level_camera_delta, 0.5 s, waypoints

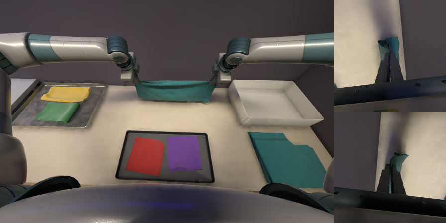R 250 461 514, 2 91 42, -3 42 -91, 5. L -171 463 528, 2 91 42, 3 -42 91, 4. Base. Camera 672, 0 83 56, 100 0 0

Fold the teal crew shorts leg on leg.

R498560424500500500495 L497560425501499500496 B500499500
